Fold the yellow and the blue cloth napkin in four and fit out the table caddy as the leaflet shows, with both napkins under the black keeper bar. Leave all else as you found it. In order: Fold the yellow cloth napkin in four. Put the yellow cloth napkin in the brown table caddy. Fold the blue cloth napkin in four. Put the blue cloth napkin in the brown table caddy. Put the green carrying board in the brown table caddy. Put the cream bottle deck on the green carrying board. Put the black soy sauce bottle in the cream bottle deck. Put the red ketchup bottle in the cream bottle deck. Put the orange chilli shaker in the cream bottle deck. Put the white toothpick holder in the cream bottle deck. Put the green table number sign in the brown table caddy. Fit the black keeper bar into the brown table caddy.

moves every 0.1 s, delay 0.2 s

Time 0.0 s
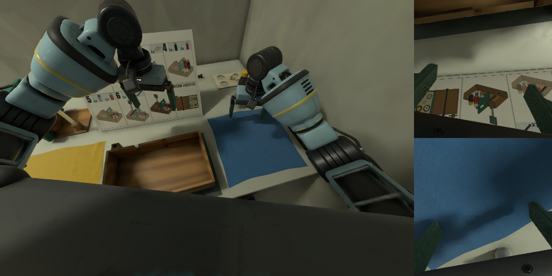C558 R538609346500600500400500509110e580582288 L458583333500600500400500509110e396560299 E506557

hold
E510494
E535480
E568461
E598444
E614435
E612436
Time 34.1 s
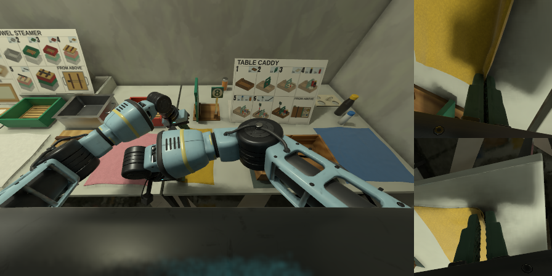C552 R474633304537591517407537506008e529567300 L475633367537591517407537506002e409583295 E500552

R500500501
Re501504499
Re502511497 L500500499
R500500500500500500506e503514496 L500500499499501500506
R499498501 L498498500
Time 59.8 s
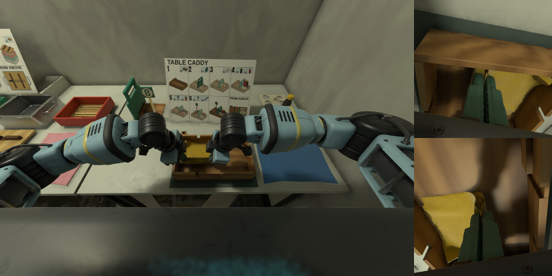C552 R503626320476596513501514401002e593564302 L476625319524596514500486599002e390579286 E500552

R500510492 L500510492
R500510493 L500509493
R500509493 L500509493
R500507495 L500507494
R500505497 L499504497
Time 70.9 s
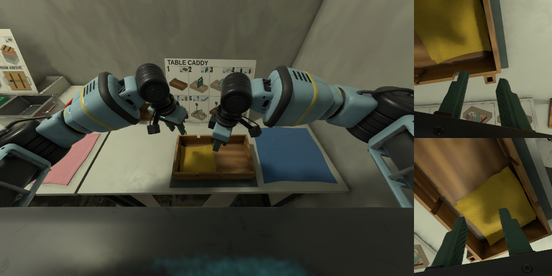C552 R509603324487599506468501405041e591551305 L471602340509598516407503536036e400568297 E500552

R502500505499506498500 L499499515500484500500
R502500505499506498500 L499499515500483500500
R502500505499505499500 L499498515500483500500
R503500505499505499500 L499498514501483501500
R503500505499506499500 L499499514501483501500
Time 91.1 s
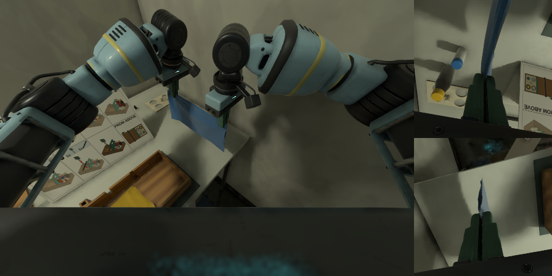C552 R512583329500600500433500425002e584540307 L466583369485598512434500425002e423549308 E500552

hold
hold
hold
hold
hold
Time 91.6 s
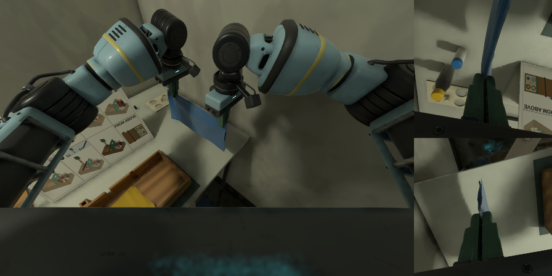C552 R512583329500600500433500425002e584540307 L466583369485598512434500425002e423549308 E500552

hold
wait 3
B498500503
B489500515
B477501532
B465501547
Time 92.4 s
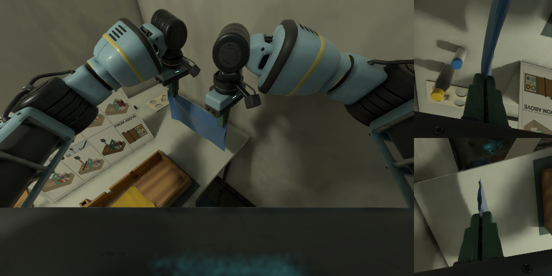C552 R511583329500600499433499425002e584540306 L466583369485598512434499425002e423549307 E500552

L498497495 B456500558
B451500565
B451500566
B455500561
B462500551
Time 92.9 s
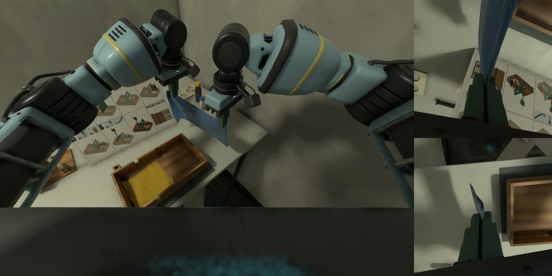C552 R512583329500600500433500426002e582540307 L466583369486598513434500425002e420549304 E500552

B473500537
B485500520
B496501508
B500505506
B499510513
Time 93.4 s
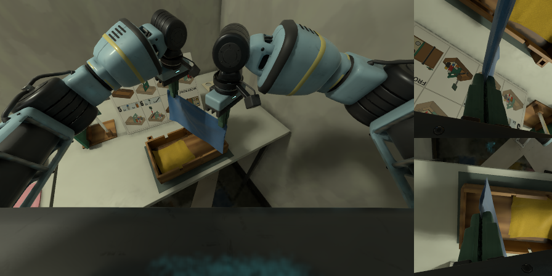C552 R512583330500600500433500426002e584540308 L466583369486598513434500425002e423549309 E500552

B497516522
B495521529
B493526535
B493529541
B492532545
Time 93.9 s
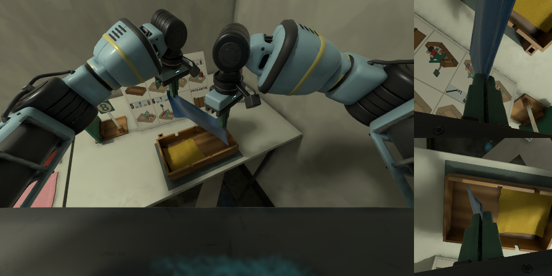C552 R511583329500600500433500425002e581540308 L466583369485598513434500425002e420549307 E500552

B491534548
B491535549
B491536550
B491536550
B492534549
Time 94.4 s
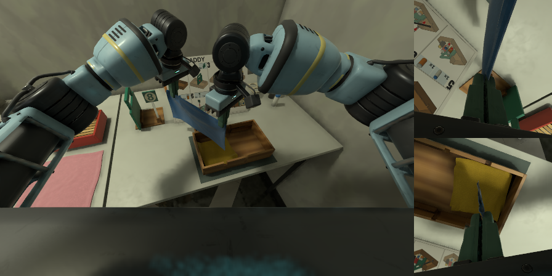C552 R512583329500600500433500426002e581540308 L466583369486598513434500425002e419549306 E500552

B492532545
B493529541
B494526536
B495522531
B496517524
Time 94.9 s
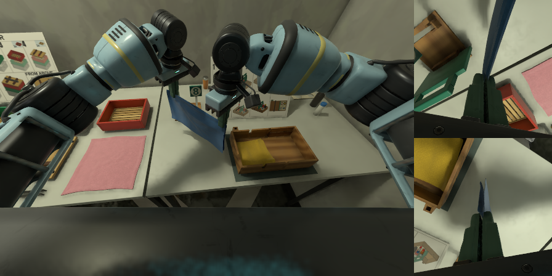C552 R512583329500600500433500426002e582540308 L466583369486598512434500425002e421549307 E500552

B497512517
B499507510
hold
hold
hold
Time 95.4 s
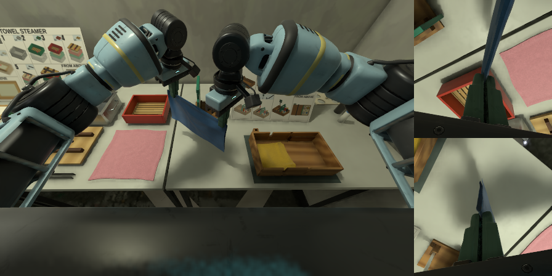C552 R512583329500600500433500426002e585540307 L467583369486598513434500425002e423549308 E500552

hold
hold
hold
hold
L500500500
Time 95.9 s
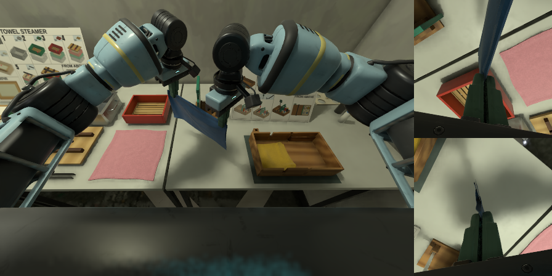C552 R512583329500600500433500426002e584540307 L466583369485598512434500425002e423549308 E500552

hold
hold
hold
hold
R500501497500502500500 L504501501500502500500
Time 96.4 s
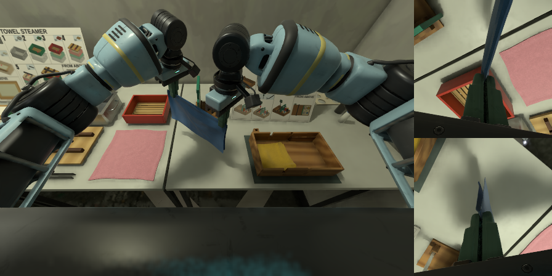C552 R512583329500600500433500426002e584540307 L466583369485598512434500425002e423549308 E500552

R500503494501504501500 L508502501500504500500
R501504492501507501500 L513504501500507500500
R502505490501509501500 L516505501500509500500
R502505488501509501500 L518505502500510500500
R502505488501509501500 L517505502500510500500
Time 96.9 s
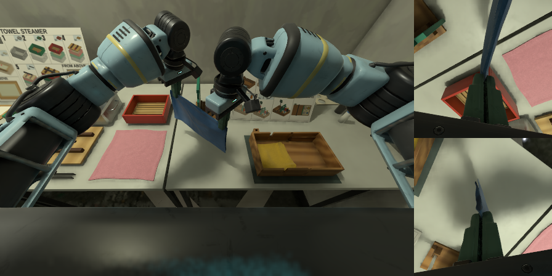C552 R512585326499600501426500432002e586541307 L471585369487598514427500432002e426549308 E500552

R502505488501509501500 L517505501500509500500
R501505488501510501500 L518506501501509500500
R500505488501510501500 L518506500500510500500
R500505489502509501500 L517506499500510500500
R501505491502509501500 L518506500500510500500
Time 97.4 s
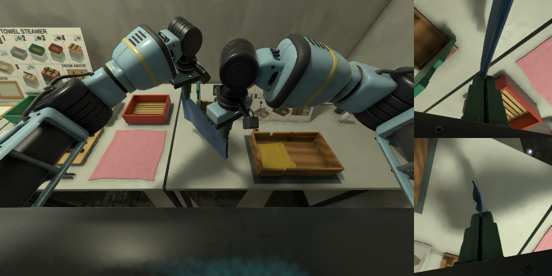C552 R513587320498600504416500445002e589543306 L480587370489598516417500444002e432550309 E500552

R501505492501510501500 L519505500500510500500
R500505491501510501500 L518505499500510500500
R500505491501510500500 L518505499500509500500
R500505492501509500500 L517505499500509499500
R499505492501509501500 L518504499500510499500
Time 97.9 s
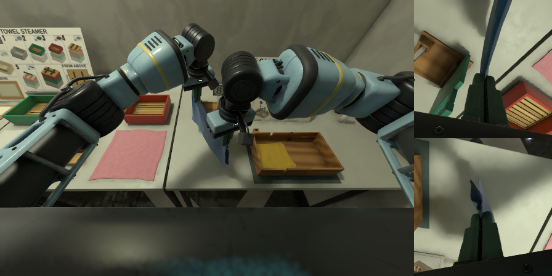C552 R513590315497600507408500461002e591544305 L490590370492598517408499461002e439551309 E500552

R499505492502510501500 L518504498500510500500
R500505493502510500500 L519504498501510500500
R500505494501509500500e499498501 L518505498501509500500e511498499
R499506494501509500500 L518505497500509500500
R499505494502510500500 L518504497500510500500
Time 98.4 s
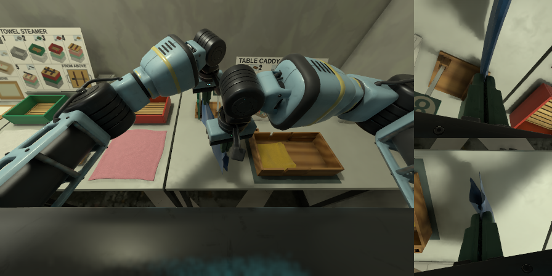C552 R513593311498599510402500478002e591545305 L500593369496598519402500478002e445551309 E500552

R499506494502510500500 L519506497500510500500
R499505495501509501500 L517505497500509500500
R499504495501507501500 L515504497500507500500
R500503496501505500500 L511503498500505500500
R500502497501504500500 L508502498500504500500
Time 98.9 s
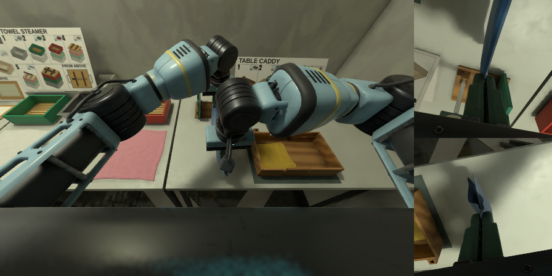C552 R512596308499599513400500496002e589546306 L509595367499598519400500495002e452552308 E500552

hold
L501500500
hold
hold
hold
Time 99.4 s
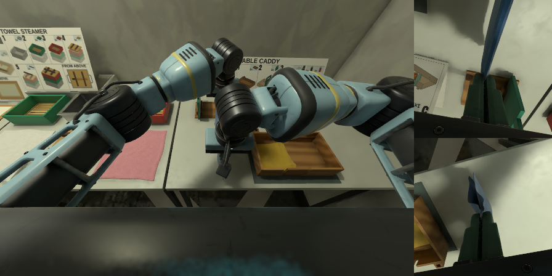C552 R512596307500599515400500500002e589546306 L512596367500598519400500500002e453552307 E500552

hold
hold
hold
hold
R500501500498500500500 L500502501
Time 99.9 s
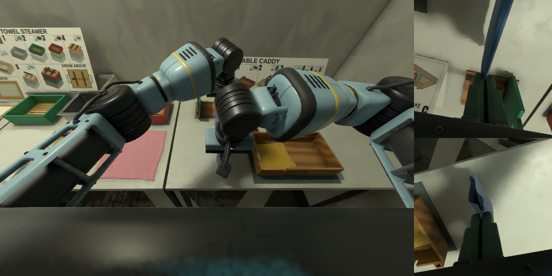C552 R512596307500599514400500500002e589546306 L512596367500598519400500500002e453552307 E500552

R500503501496500500500 L500504501
R499505501493500500500 L500506501500501500500
R499507501492500500500 L500507502
R498509501493500499500 L499508502500500499500
R497510500494501498500 L497510501500500498500
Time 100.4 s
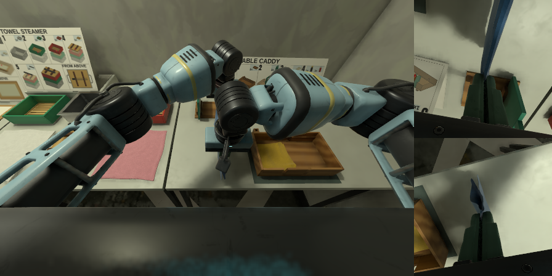C552 R512598307500600505400500500002e589548306 L512598367500598519400500500002e454553307 E500552

R495511500496500497500 L494512501500501497500
R492512501499500496500 L492512501500501496500
R490513501500500496500 L490512501500501496500
R489512500500500496500 L489513500500501496500
R489512500500500496500 L489513500500501496500
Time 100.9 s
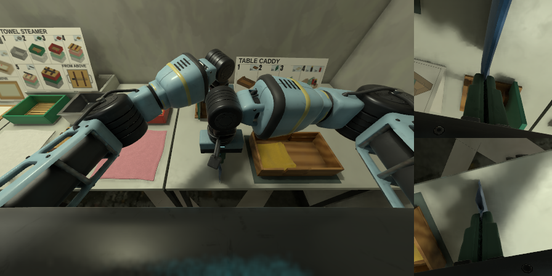C552 R508605308506600500400506500002e583551308 L509604368505598519400505501002e447558308 E500552

R489512500500500496500 L488512501500501496500
R489511500500500496500 L487511502500501496500
R488510500500500496500 L487511501500501496500e481507499
R487510499500500496500 L488511500500501496500
R487511498500500496500 L489511500500501496500
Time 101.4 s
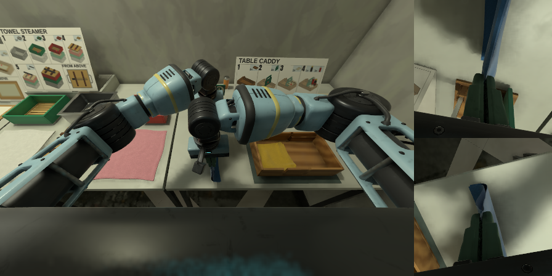C552 R502611308513599500401513500002e572554309 L502611368513597519401512503002e437564307 E500552

R488512499500500496500 L488512500500500496500
R488511501500500497500 L488511501500500496500
R488511501500500497500 L488511501500501496500
R488511501500501496500 L489510501500501496500
R488511500500500496500 L488511500500501496500
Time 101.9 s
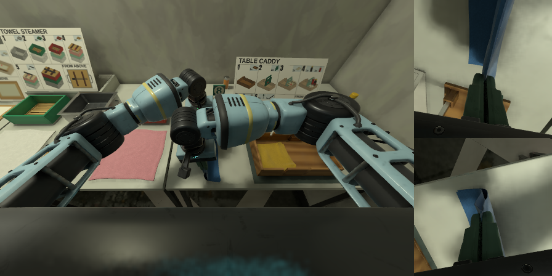C552 R496617308520598500402520500002e561557309 L496617368520596519402520504002e428569305 E500552

R488511499500500496500 L488511499500501496500
R488510499500500496500e479501498 L488511500500501496500
R488510500500500496500 L488511500500501496500
R488510500501500496500 L488511500500501496500
R488511500500500496500 L488511500500500496500
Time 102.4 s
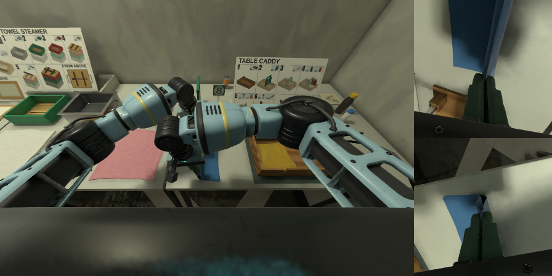C552 R489623308528596499404528500002e550558308 L489623368527594518404527506002e421574302 E500552

R488511500500500496500 L488511500500500496500
R488511500500500496500 L488512500500501496500
R488511500500500497500 L488511500500501496500
R488510499500500497500 L488510501500501496500
R489509499500500497500 L489508501500501497500
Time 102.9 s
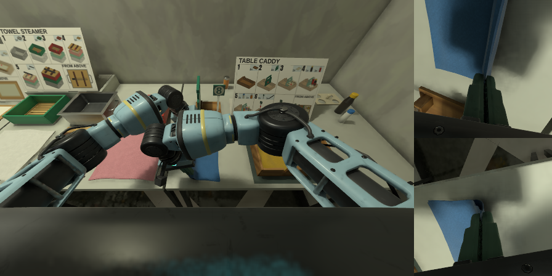C552 R483629308535594499406535500002e539562305 L483629368535592518406534507002e414579299 E500552

R490508499 L490507500500500498500
R492506500 L491506500
R494504500 L494504500
hold
hold
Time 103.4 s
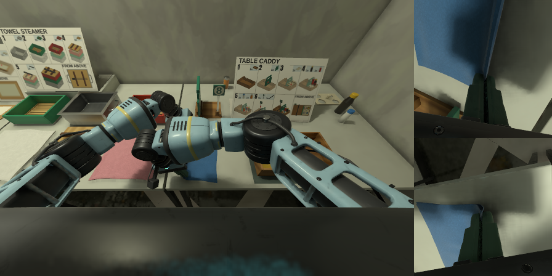C552 R478633308538593499407538500002e532564302 L478633368538591517407537508002e411581297 E500552

L500501500
R500500500
hold
hold
R500500500500500499514 L500500500500500500515
R500501501500500499508 L500500500500500500508
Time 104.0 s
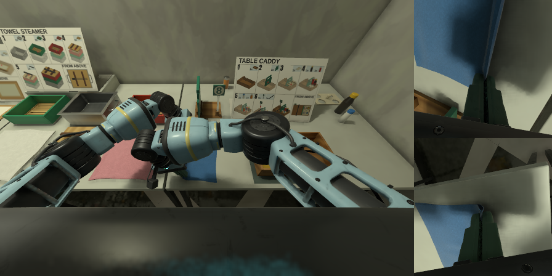C552 R477633308537593499407537500002e532564302 L478633368538591517407537507002e411581296 E500552

L500500499
L500500499500500500506e497497501
R500500500501499500506
R499500500501499500512 L499499499500500500506
R498497500 L498496499
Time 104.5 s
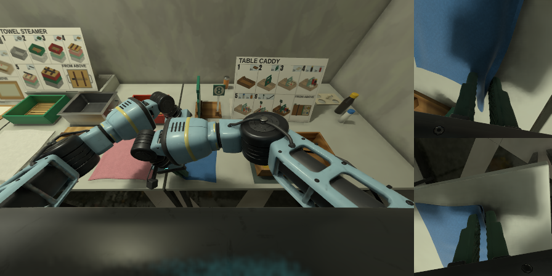C552 R477633308538592500408538500015e531564301 L477633367537591517407537507016e410580296 E500552

R496494500500500500506 L496495500500500500506
R495493500 L495494500
R495494500 L495494500
R497496500 L497496500
R498498500e501509498
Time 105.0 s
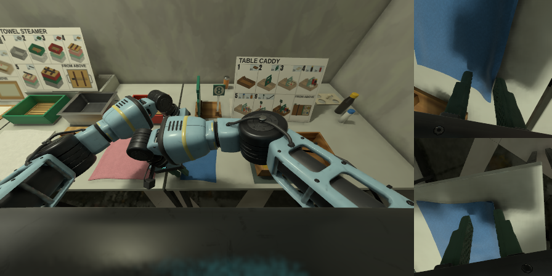C552 R475630308538592500408538500027e530563301 L476630367537591518407537507028e408579296 E500552

R499499501500500501506e503515497 L500500500500500500506
R499498501 L498497500
R497494501500500500503 L496493500500500501503
R496492500500500501500 L496491500500499502500
R496489500500500503504 L497489500500499503504
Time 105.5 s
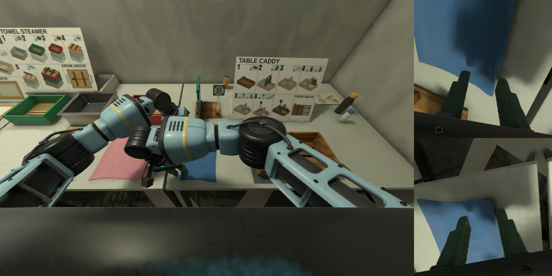C552 R474629308537593500407537500036e530566300 L474629367537591518407536507037e407578296 E500552

R497488501500500505500 L497488500500499504500
R497487500500500505500e507491505 L498487500500499504500
R498488500500500504500 L498489501500499504500
R498490500500500503503 L498491500500500504503
R498493500500500502500 L498493500
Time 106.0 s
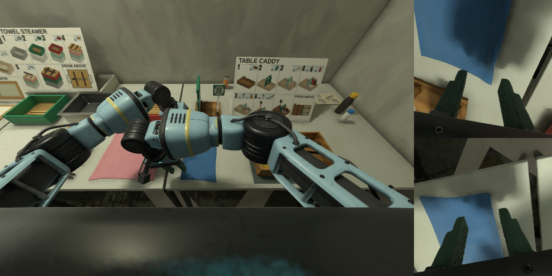C552 R472622308530595500405530500043e532563302 L473622368530594518405529506044e407574298 E500552

R499494500500500502500 L499494500500500502500
hold
R500499500
L500500500
hold
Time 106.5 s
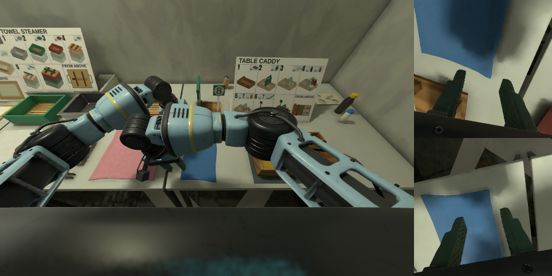C552 R472620308528596500404528500043e534562303 L472620368527594518404527506044e407573299 E500552

hold
R503500501500498501500 L500500500500502500500
R508499501500495503504 L500499499501504500504
R513498502499492505500 L499498498501507501500
R518498503499489506500 L499498498501509502500
R520498504499488506500 L499498498501510502500
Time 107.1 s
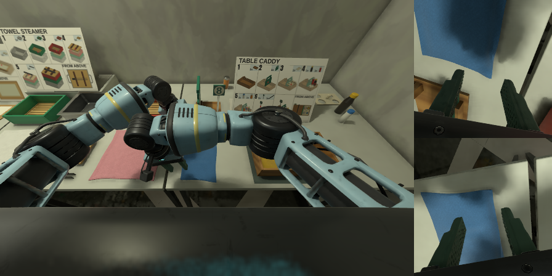C552 R475619308524597502403524493047e539562305 L472620367528594518404526512048e407573299 E500552

R520498504499487506500 L499498498501511502500
R519498503499487507500 L498498498501511502500
R519498503498487507500e534497504 L498498497501511502503
R520499503498487506500 L498497497501510502500
R520498504499487506500 L498497498501510502497
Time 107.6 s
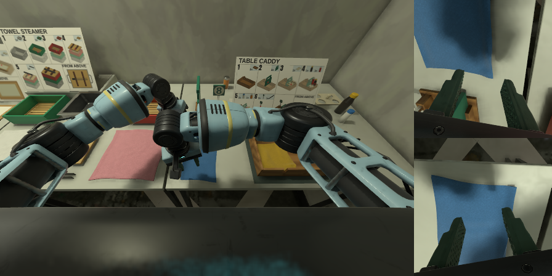C552 R486618310510599504406511469047e557562308 L471618366528595514408522531051e407571299 E500552

R520498503499488507500 L499498498501511502500
R520498503499488507500 L499498498501511501500
R520499503498487507500 L499497498501510501500
R519499504498487507500 L499497498501510502500
R516499506499487506500 L500498496501511502500
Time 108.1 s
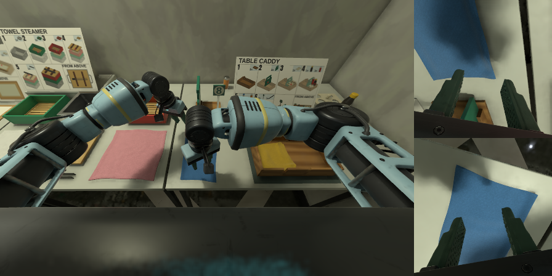C552 R497617312497600503415499447047e575562307 L471617365527596511415519549048e406570299 E500552

R513500507500487505500 L500500494501512502500
R510502509501487504500 L501502491502513501500
R507504512502487502500 L502504488502514501500e494499498
R504505513502487502500 L502505487502514501500
R502505513502487502500 L503504487503514501500
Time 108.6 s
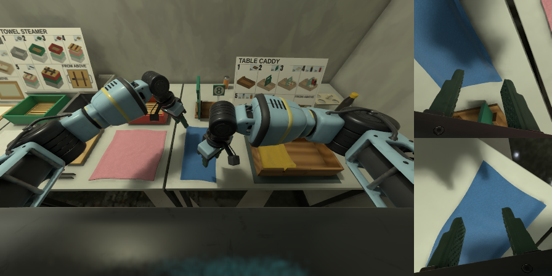C552 R503618317488599501431492428047e586563305 L471617360526596507429515568048e405569299 E500552

R501504514502487502500 L503505487503514501500
R502504514503487502500 L503505487502514501500
R502505514503487502500 L503505487502514501500
R503505513503487502500 L503505486502515501500
R502505513502487502500e502497500 L503505486502515501500
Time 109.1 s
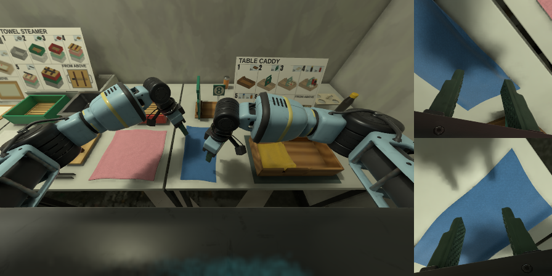C552 R504620324483599502452494412047e588563304 L473620353526596505449509586048e403571297 E500552

R501504514502487502500 L503504486502514500500
R501504515503487502500 L503504486502514500500
R501505514503487502500 L502505487502514501500
R502505513503487502500 L503505487503514501500
R502504513502487502500 L503505487503514501500
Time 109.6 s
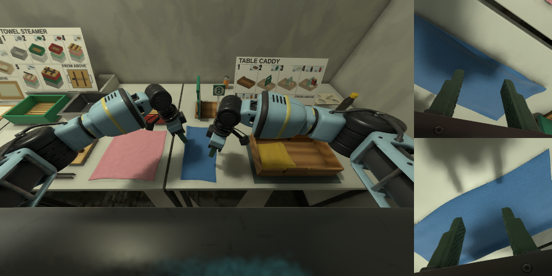C552 R505623332479598502475496403047e588563304 L474622346526597502474505596048e401572296 E500552

R502504512502488502500 L503505487502513501500
R501504511502489502500 L503504489501512501500
R501503508502491501500 L502503492501509500500
R501502505501494501500 L501502494501506500500
R501501502501497500500 L500501496501504500500
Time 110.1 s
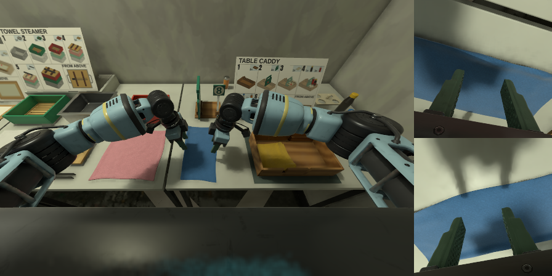C552 R506625338476597500498500400047e588564304 L476625339525597500498501600048e399573295 E500552

R501501501
hold
hold
R499504500 L501504501
R498508500 L502508501
R497512500 L503514501
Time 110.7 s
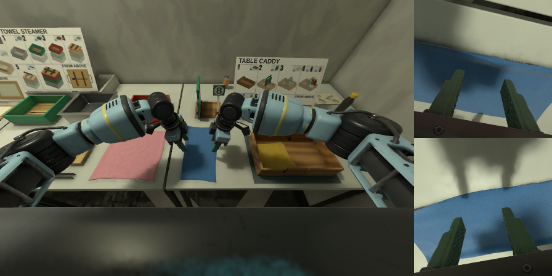C552 R506626339476597501500500400047e588565304 L476625339525597500500500600048e399574295 E500552

R497514500 L504516502500499501500
R498512500 L503514502e505503502
R499508501 L502509502
L501504501
hold
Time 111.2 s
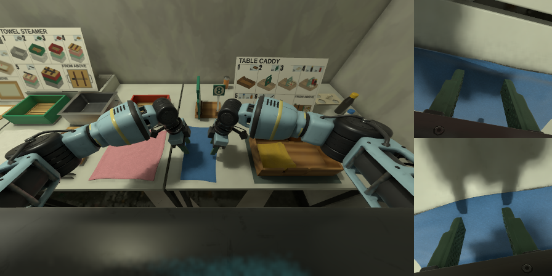C552 R505632339476597500500500400047e586568303 L477632340524597500499500600048e402576295 E500552

hold
hold
R500501500 L500501500
R500502499 L499502500
R500503499 L499503500
R501504499 L500504500
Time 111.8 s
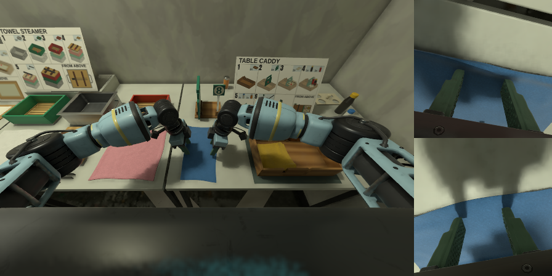C552 R505633339476597500500500400047e586568303 L478633340524597500499500600048e402576295 E500552

R501505500499500501500 L500505499500501499500
R501506500 L500505499
R501505500500500500500 L500505500
R501505500 L500504500
R500500500 L500500500
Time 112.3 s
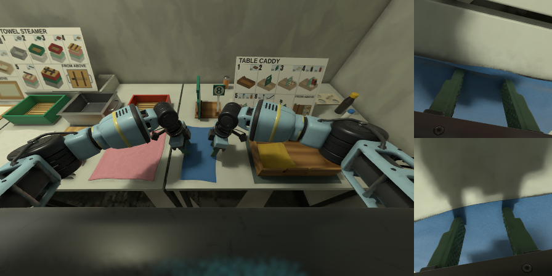C552 R505635338475597500500500400047e586570303 L478635339525597500500500600048e402577294 E500552

hold
hold
hold
hold
hold
R500500501
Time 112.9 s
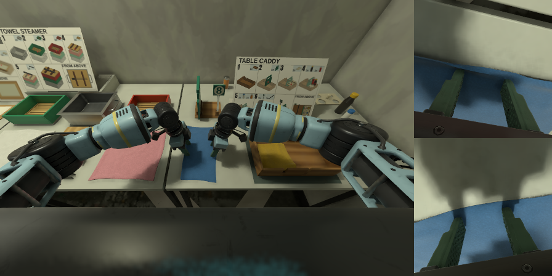C552 R505635338475597500500500400047e586570303 L478635339525597500500500600048e402577294 E500552

R500501501 L500502500
R499503500 L501503500
R499504500
R499505500 L501504500
hold
R500504500500500500495 L500504500500500500495
hold
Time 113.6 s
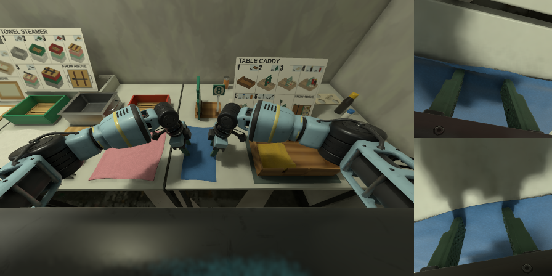C552 R505635339475597500500500400047e585570303 L478635340525597500500500600048e402577295 E500552

hold
hold
R500504500500500500495 L500504500500500500495
hold
R501504500500500500495 L500503500500500500495
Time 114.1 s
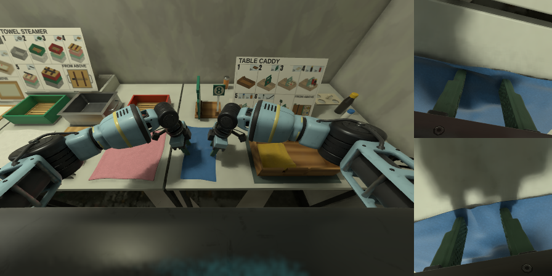C552 R505635339475597500500500400038e586570303 L478635340525597500500500600038e402577295 E500552

hold
R501504500499500500495 L500504500500500500495
hold
R500504500500500499495 L500504500499500500494
hold
